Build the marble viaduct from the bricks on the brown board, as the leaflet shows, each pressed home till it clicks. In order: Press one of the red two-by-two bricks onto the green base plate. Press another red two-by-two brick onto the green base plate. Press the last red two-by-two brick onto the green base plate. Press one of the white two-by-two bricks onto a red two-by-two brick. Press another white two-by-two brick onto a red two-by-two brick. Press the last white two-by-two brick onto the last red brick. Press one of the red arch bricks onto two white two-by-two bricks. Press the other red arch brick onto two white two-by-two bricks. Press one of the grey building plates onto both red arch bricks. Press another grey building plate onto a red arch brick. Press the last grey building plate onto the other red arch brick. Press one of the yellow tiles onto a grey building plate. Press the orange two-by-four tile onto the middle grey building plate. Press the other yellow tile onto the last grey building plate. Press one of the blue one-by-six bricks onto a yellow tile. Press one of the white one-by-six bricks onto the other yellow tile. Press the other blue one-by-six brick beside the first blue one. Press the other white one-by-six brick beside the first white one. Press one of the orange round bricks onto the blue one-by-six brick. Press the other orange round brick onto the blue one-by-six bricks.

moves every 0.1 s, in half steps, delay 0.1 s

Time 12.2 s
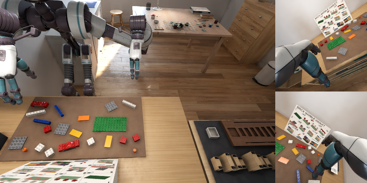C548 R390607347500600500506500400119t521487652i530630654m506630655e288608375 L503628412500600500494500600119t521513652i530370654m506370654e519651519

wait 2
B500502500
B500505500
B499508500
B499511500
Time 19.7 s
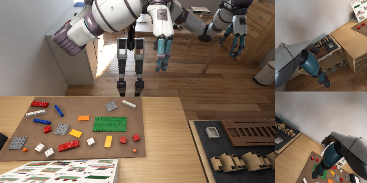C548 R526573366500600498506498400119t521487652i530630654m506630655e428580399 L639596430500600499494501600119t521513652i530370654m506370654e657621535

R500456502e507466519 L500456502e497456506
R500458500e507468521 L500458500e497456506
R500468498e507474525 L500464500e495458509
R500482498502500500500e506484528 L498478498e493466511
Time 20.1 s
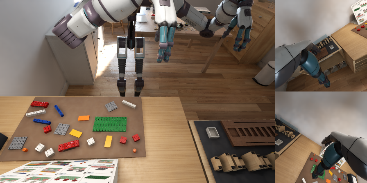C548 R526562366500600499506499400119t521487652i530630654m506630655e429572403 L639585430500600499494501600119t521513652i530370654m506370654e657611535

R502496498e509502521 Le495480509
R499508496502500500500e509516511 L500502498502500500500
R499512496 L502504498
L502496498
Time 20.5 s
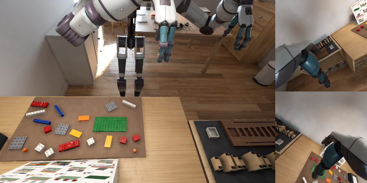C548 R526563365500600501506501400119t521487652i530630654m506630655e431572408 L639584430500600501494499600119t521513652i530370654m506370654e656606537

hold
hold
hold
Ri498500500m500488500
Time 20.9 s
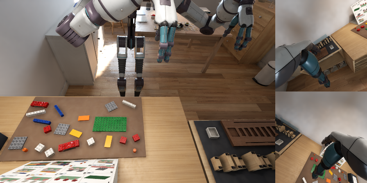C548 R526562365500600500506500400119t521487652i530630654m506630655e431572407 L639584430500600500494500600119t521513652i530370654m506370654e656606537

Ri495500500m500458491
Ri493500499m501433464
Ri494500499m503441445
Rm501468454 L500498502
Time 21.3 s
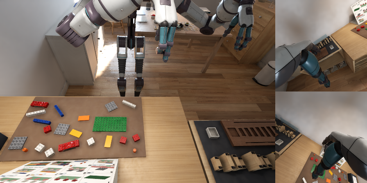C548 R526562365500600500506500400094t521486652i524629653m508573633e431572407 L639584430500600500494500600119t521513652i530370654m506370654e656606537

Rm500491478
Rm501497491
Rm501499494
Rm501500495
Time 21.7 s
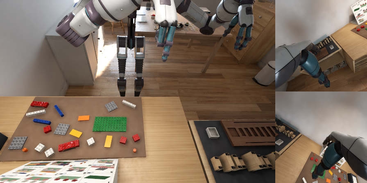C548 R526562365500600500506500400085t521486652i522629653m508554597e431572407 L639583430500600500494500600119t521513652i530370654m506370654e656606537

hold
hold
hold
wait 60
R497516494500498500500t500503501i499490502e482494500
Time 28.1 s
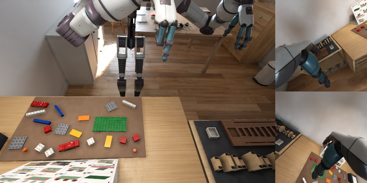C548 R526562365500600500506500400085t521486652i522629653m509554593e431572407 L639583430500600500494500600119t521513652i530370654m506370654e656606537

R494536487498496500500t500506501i499487502e458488503
R487562477498494500500t500509501i500485501e436480506
R484580472500492498500t500510500i500488500e425478512
R482594468500490498500t500510500i500489500e435506514
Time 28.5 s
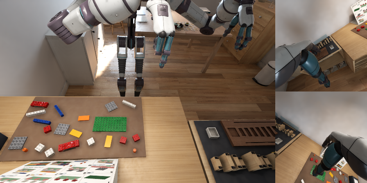C548 R525571362499600499510499400070t522494653i521614654m509554593e424569408 L639583430500600500494500600119t521513652i530370654m506370654e656606537

R483598466500488498500t500510500i500490497e454538518
R485606466500488498500t500511500i501489491e464556521
R487602463498490498500t500511500i502490486e469554522
R485600466498490498500t500510495i503491484e477566523
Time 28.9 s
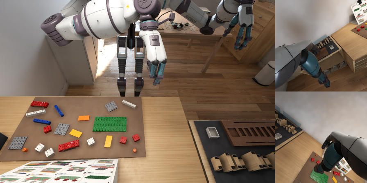C548 R522592354500600499518499402049t522507653i522599648m509554593e413574411 L639583430500600500494500600119t521513652i530370654m506370654e656606537

R486602468500488498500t501511487i502491489e481570525
R483602466498488498500t502510483i501497495e479560525
R483600464498488498500t502509485i501497499e477546525
R481602466498490498500t501509491i500496500e481544525
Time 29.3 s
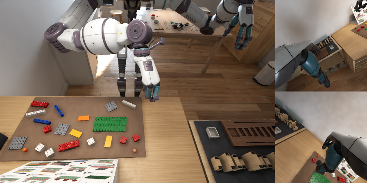C548 R519611348500600498525498403032t523520642i525590635m509554593e409587416 L639583430500600500494500600119t521513652i530370654m506370654e656606537

R483602466498490498500t500504496e485542522
R485602464498488498500t500502499e489540522
R485602464498488498500e492538519
R483600464498490498500t500503500e496536519
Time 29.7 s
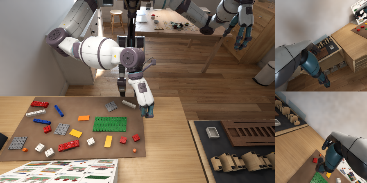C548 R515635339501600498534498406023t524527633i525586635m509554593e406595421 L639583430500600500494500600119t521513652i530370654m506370654e656606537

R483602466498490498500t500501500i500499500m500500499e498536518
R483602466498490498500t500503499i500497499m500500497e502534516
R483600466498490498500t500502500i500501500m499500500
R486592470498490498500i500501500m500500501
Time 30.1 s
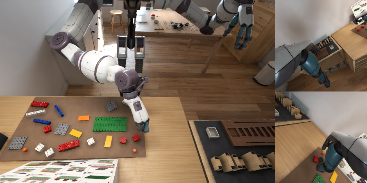C548 R512654333502600498540497408021t524529633i525585635m509554592e406602424 L639583430500600500494500600119t521513652i530370654m506370654e656606537

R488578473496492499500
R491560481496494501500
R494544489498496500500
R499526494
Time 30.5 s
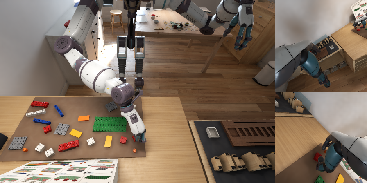C548 R509672327502600496546496411019t524531633i525586635m509554593e409608426 L639583430500600500494500600119t521513652i530370654m506370654e656606537

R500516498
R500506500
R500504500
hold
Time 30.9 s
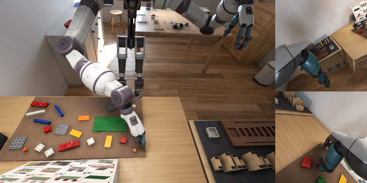C548 R509675326502600496546496411019t524531633i525586635m509554593e410609426 L639583430500600500494500600119t521513652i530370654m506370654e656606537

hold
hold
R504494518500496500500e488494502
R507490535500492500500e476494505
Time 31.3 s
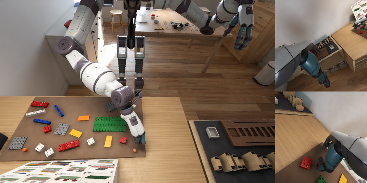C548 R509675326502600496546496412019t524531633i525586635m509554593e410610426 L639583430500600500494500600119t521513652i530370654m506370654e656606537

R509490551500490500500e471500512
R510496561502488500500e472506516
R511506551502490500500e477506513
R506516533502492500500
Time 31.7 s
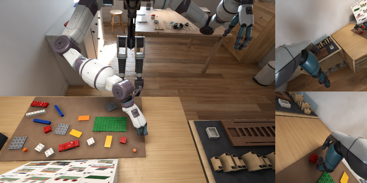C548 R512673338502600496553495415019t524531633i525586635m509554593e404610429 L639583430500600500494500600119t521513652i530370654m506370654e656606537

R504518518
R501510504
R500506500
hold
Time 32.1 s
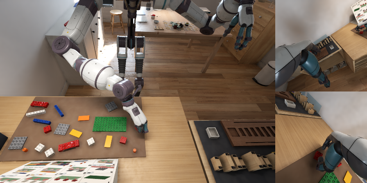C548 R512676341503600497555496417019t524531633i525586635m509554593e402611430 L639583430500600500494500600119t521513652i530370654m506370654e656606537

hold
hold
R500510502
R501518506
R501524506
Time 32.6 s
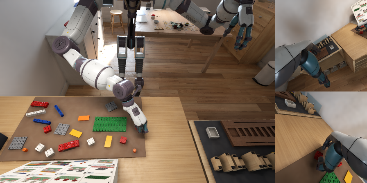C548 R512677341503600497555496417019t524531633i525586635m509554593e403611430 L639583430500600500494500600119t521513652i530370654m506370654e656606537

R501522504
R500520502
R500516502
R500508500
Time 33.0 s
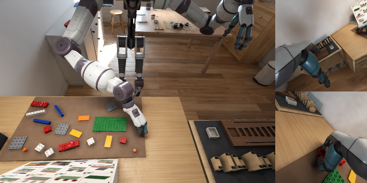C548 R512682342503600497555496417019t524531633i525586635m509554593e403614431 L639583430500600500494500600119t521513652i530370654m506370654e656606537

R500504500
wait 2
Rt500503500i500497500
Rt500505500i500496500
Ri500496500
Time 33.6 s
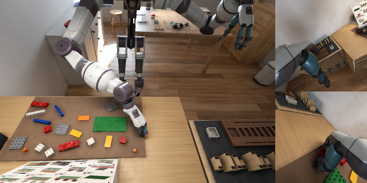C548 R512683342503600497555496417019t524531633i525585635m509554593e404614432 L639583430500600500494500600119t521513652i530370654m506370654e656606537

Ri501495500
hold
Rt500502500i501495500
Rt500503500i500495500
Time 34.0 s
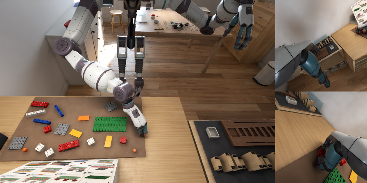C548 R512683342503600497555496417013t524534633i526581635m509555593e404614432 L639583430500600500494500600119t521513652i530370654m506370654e656606537

Ri500495500
R498504500t500504500i500494500
Rt500505499i501494499
Ri501494499
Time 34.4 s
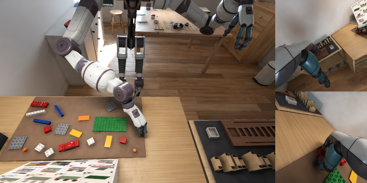C548 R513682342503600497555496417011t524535634i526578636m509555593e404614432 L639583430500600500494500600119t521513652i530370654m506370654e656606537

Ri501493499
Rt500505499
Ri501493499
Ri501492498
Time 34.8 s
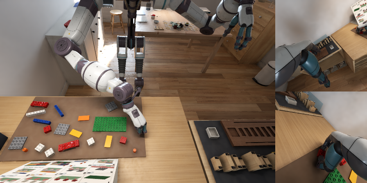C548 R512682342503600497555495417009t524536634i526576637m509555593e403614432 L639583430500600500494500600119t521513652i530370654m506370654e656606537

Rt500506499
Ri501491498
hold
R500500500500500500500
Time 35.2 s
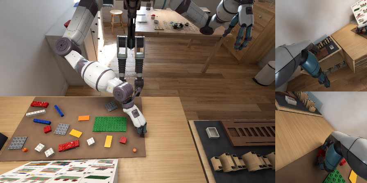C548 R512682342503600497555496417009t523535635i526575638m509555593e403614432 L639583430500600500494500600119t521513652i530370654m506370654e656606537

R500502500t501507498i501490497
hold
Rt501503498i501493496
Ri501495496
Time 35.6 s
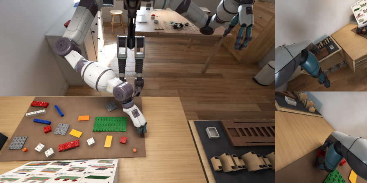C548 R512682342503600496555495417009t523535635i526574639m509555593e403614432 L639583430500600500494500600119t521513652i530370654m506370654e656606537

Rt501501498i500501496
Rt500498499i499508498
Rt500496500i499511498
Rt500496500
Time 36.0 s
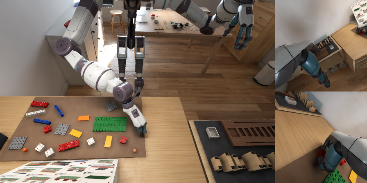C548 R512682342503600497555495417012t524534634i526578636m509555593e403614432 L639583430500600500494500600119t521513652i530370654m506370654e656606537

hold
hold
hold
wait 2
R500490500
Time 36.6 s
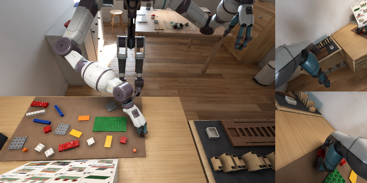C548 R512682342503600497555496417020t524530634i525586635m509555593e403614432 L639583430500600500494500600119t521513652i530370654m506370654e656606537

R500482502
R500474500
R500476500
R500484500
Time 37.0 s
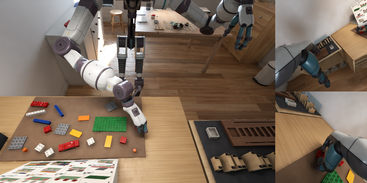C548 R512678342503600496555495417020t524530634i525586635m509555593e403613431 L639583430500600500494500600119t521513652i530370654m506370654e656606537

R500494502
R500500500
hold
hold
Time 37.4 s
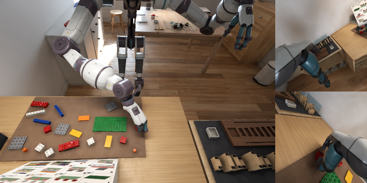C548 R512677342503600497555495417020t524530634i525586635m509555593e402612431 L639583430500600500494500600119t521513652i530370654m506370654e656606537

hold
R498496500500498502500
R498492500500496502500
R498492500500494500500
R498498500500494500500
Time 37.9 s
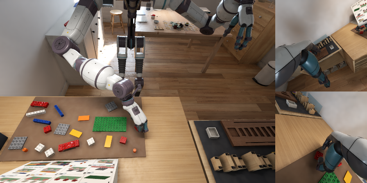C548 R512676342502600497557496418020t524530634i525586635m509555593e402611431 L639583430500600500494500600119t521513652i530370654m506370654e656606537

R498502500500496500500
R500506498
R500506498
R500504500
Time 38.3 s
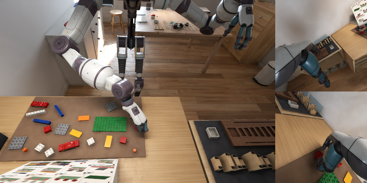C548 R512676342502600497559496419020t524530634i525586635m509555593e402611431 L639583430500600500494500600119t521513652i530370654m506370654e656606537

hold
hold
hold
R500514500
R500528500
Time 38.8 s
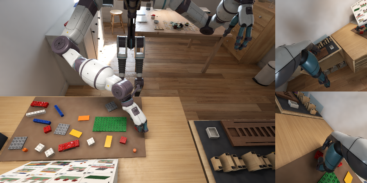C548 R512677342502600497559496419020t524530634i525586635m509555593e402611431 L639583430500600500494500600119t521513652i530370654m506370654e656606537

R500532502
R500524500
R500514500
hold
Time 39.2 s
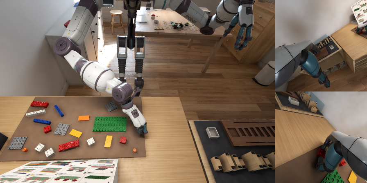C548 R512682342502600497559496419020t524530634i525586635m509555593e403614432 L639583430500600500494500600119t521513652i530370654m506370654e656606537

hold
R500500502t500502500i500498500
Rt500506500i500495500
Ri501495500
Ri501495500
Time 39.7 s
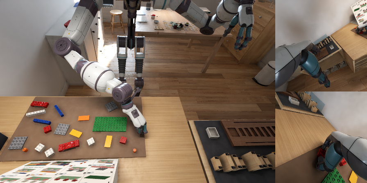C548 R512683342502600497559496419017t524532634i525584635m509555593e403614432 L639583430500600500494500600119t521513652i530370654m506370654e656606537

Ri501495500
Ri500495500
Rt500503499i500494499
R500504500t500504499i500494499
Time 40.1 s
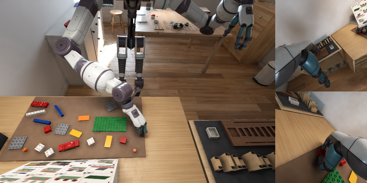C548 R512682342503600497559496419013t524534634i526580636m509555593e403614432 L639583430500600500494500600119t521513652i530370654m506370654e656606537

Ri501494499
Rt501504500i501494500
Rt501505499
Ri501493499
